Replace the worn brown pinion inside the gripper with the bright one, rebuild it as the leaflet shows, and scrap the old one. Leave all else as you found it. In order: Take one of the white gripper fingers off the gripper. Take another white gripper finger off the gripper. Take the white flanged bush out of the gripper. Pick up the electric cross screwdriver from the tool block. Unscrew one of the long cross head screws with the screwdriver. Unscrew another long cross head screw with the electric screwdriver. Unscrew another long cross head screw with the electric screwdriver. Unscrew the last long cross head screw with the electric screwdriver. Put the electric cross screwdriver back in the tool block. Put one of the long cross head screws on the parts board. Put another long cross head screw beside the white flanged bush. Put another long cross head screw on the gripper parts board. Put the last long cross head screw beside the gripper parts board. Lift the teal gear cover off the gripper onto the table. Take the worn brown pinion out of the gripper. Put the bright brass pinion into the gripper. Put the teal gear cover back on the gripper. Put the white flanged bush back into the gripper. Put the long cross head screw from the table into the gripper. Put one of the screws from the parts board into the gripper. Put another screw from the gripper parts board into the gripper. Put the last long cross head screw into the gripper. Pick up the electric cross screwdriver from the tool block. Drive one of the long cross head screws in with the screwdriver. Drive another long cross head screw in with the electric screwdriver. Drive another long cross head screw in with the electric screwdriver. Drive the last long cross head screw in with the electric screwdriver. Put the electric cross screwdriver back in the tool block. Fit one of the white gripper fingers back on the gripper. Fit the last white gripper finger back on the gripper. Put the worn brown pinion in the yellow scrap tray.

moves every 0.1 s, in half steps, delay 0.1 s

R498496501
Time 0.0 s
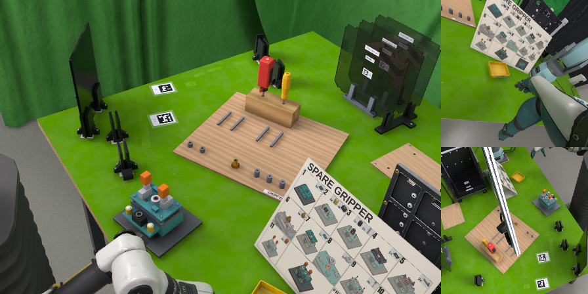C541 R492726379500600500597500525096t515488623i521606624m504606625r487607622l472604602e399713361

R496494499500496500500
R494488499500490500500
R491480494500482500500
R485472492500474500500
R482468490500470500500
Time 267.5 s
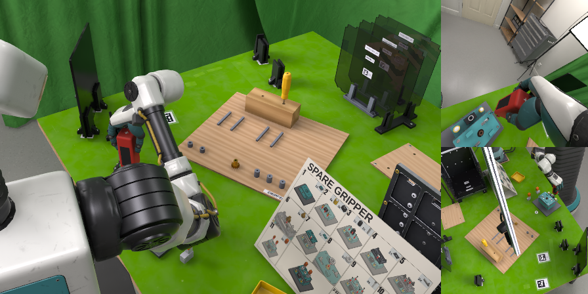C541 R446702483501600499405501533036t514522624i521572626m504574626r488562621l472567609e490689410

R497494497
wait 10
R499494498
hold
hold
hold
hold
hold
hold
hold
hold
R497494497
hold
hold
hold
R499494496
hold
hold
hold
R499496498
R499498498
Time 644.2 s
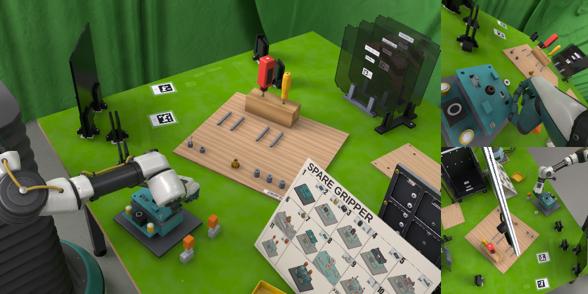C541 R478749475502600507526493596000t517538604i522552607m506543567r490540559l479540554e403680418

Rt502508497i499493496r500501498
hold
Ri498493496m500501498r500501499l500501499
hold
Ri496493496m500501499r500501499
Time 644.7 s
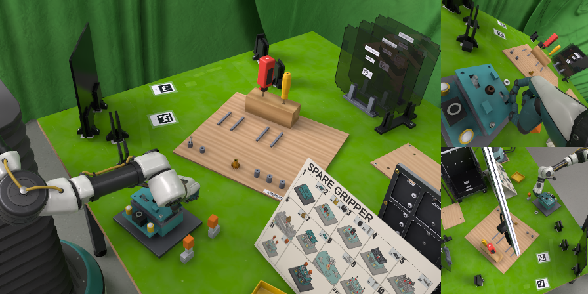C541 R478749475502600507526493596000t517538605i525551607m506544564r490542557l478541552e403680418

hold
hold
hold
R500498500t503509496i499492495
R500496500
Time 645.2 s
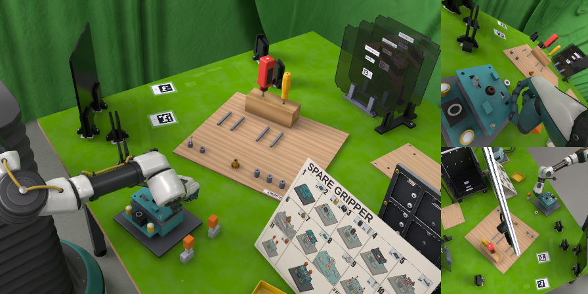C541 R478749475502600507526493596000t517538605i522551607m506545563r490542556l478541551e403680418

R500494500
R500494500
hold
R500492500
R500490500
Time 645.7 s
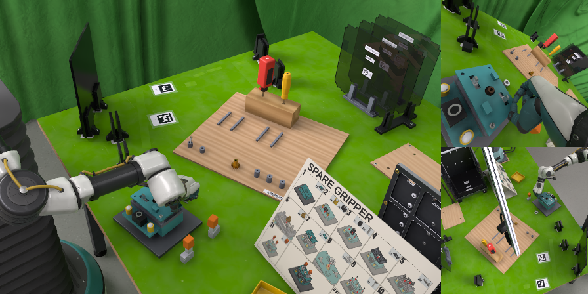C541 R478749475502600507526493596000t519538606i519552608m506545563r490542556l478541551e403680418

R500488500
R499488502
R499486502
R499484502
R499480502
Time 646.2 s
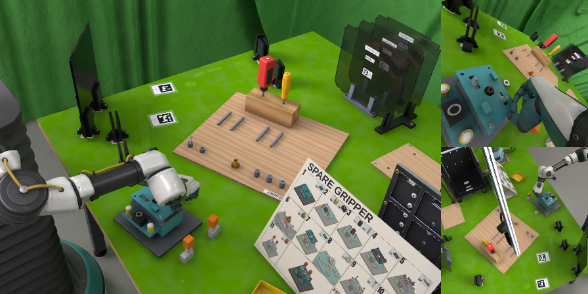C541 R478748475502600506526493596000t519539607i519552609m506545563r490542556l478541551e403679417

R498474504
R498470504
R498464504t500506495i502493494
R496458503t499502496i501496495m500500501r500500501l500500501
R497452505t499506495i501493494m500500503r500500502l501499502
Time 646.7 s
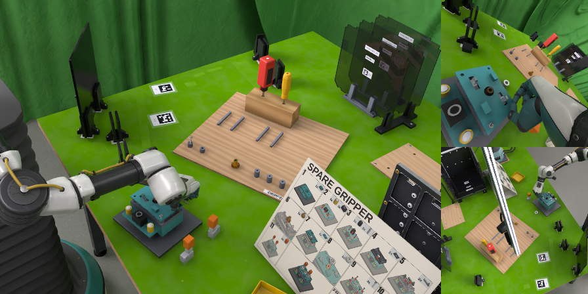C541 R478747475501600506526494596000t519539609i519552610m506545563r490542556l478541551e403677416

R499450506t499507496i500495495m500499505r500499504l501499504
R495472497t501507497i501496497l501499503
R498484499t501507497i501495497m500500501r500500501l500500501
R502502501500500500500t501507496l500500499
R501510503t501508496i501494496m500501498r500500498
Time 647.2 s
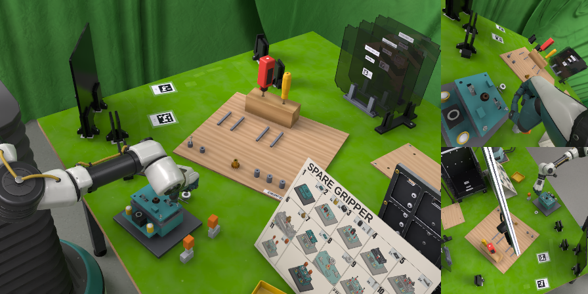C541 R478739475502600506526493596000t518540606i520551607m506544567r490542560l479540555e405670413

Ri501493496r500500498l500501499
Rt501509495m500500498l500501499
Ri501492495r499501498l500501499
R497498501m500500499
R497502501t501503497i498497497m500500502r500500502l501499501
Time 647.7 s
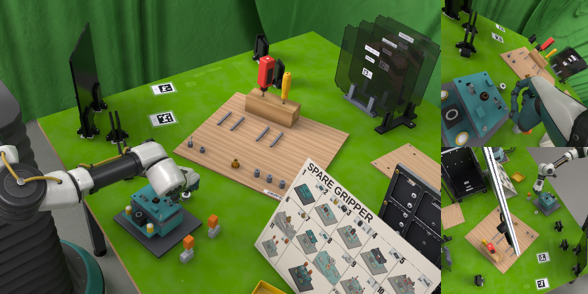C541 R478741475502600507526493596000t517541606i522550607m506544565r490542558l478541553e405672413

R498508499t501495501i499507500m500499506r501497504l500499503
R498512499t501491500i499511500m500499505r500499505l500499504
R498516499r500499503l500499503
R497516501i499506501m500500502r500500502
R499516502m500500502r500500502l500500502
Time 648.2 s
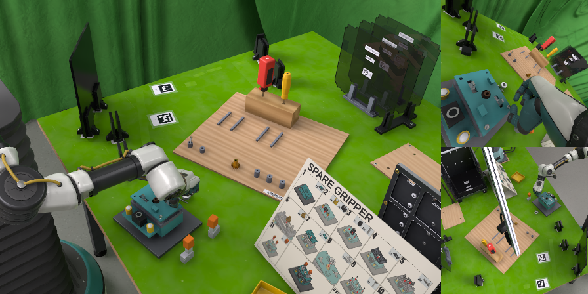C541 R478743475502600507526493596003t517534606i518560607m506543570r490541562l478540556e404674415

R499512502m500500504r500500502l500500502
R500506500m500500502r500500502
Rm500500502r500500502
R499498502l501499501
hold
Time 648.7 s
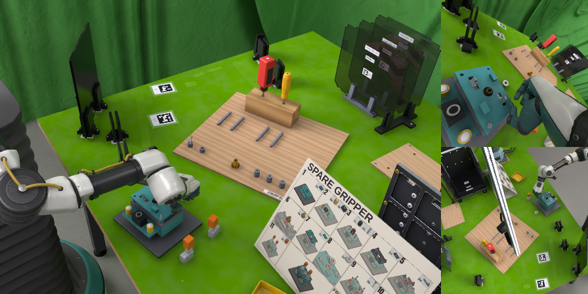C541 R478747475502600507526493596006t517532606i518562608m507543573r490540565l478540558e403678416

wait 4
R497496501
hold
R497496501
hold
hold
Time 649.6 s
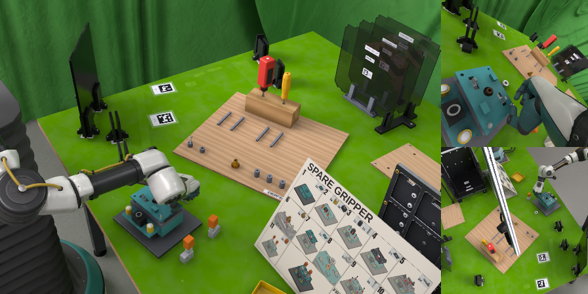C541 R478747475502600506526493596006t517532606i518562608m507543574r490540566l479539559e403678416

hold
R497500501
R498502499
R498504499
R497502501
R496502503
R496502503
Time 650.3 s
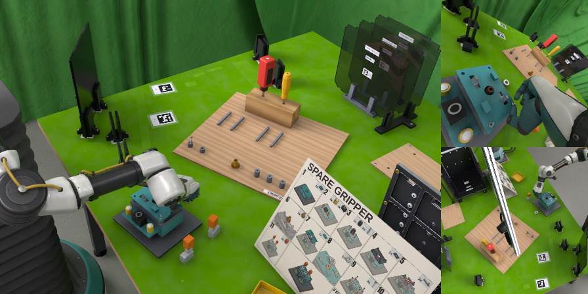C541 R478748474502600507526493596006t517532606i518562608m507543574r490540566l479539559e403678417

R497502501
R497502501
hold
R499500502
hold
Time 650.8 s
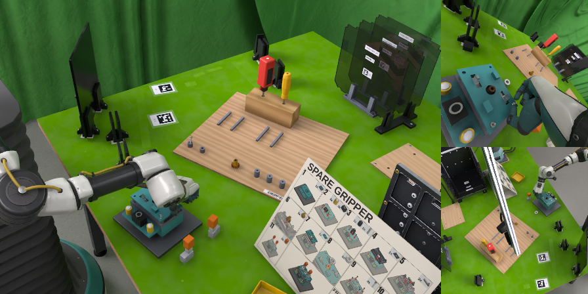C541 R478749474502600507526493596006t517532606i518562608m507543574r490540566l479539559e403679417

R499496502
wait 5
Rt500503501i500496500
R499498502t500505501i501495500
Rt500504500i501495500
Ri501495500
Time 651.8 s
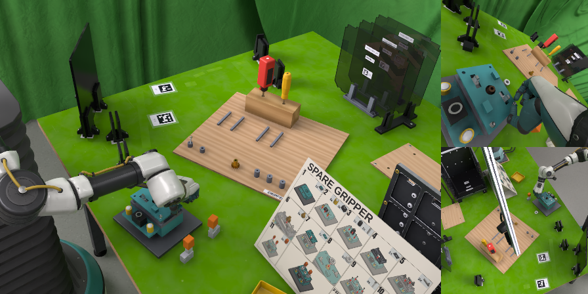C541 R478749474502600506526493596002t518534607i518559608m507543574r490540566l479539559e403679417

Rt500497500i500495500
Rt500498500i500499499
R499498502t500501499i500498498m500500499r500500498l500501499
Rm500500497r500500497l500500497
Rt500503499i500497499
Rm500500497r500500497l500500498
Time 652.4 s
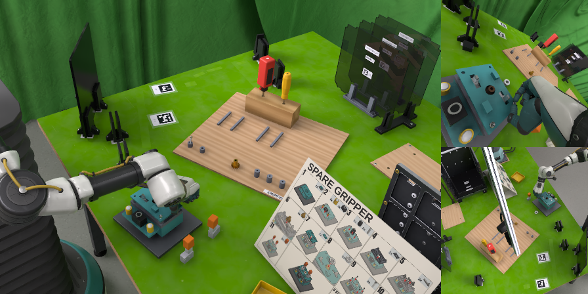C541 R478749475502600506526493596000t517535606i519556608m507543573r490540564l479539558e403679417

Rm500500497r500500497l500501498
Ri501496498m500500497
Rm500500497r500501498l500501498
Rm500501498
Rt501504498i501496498r500501499
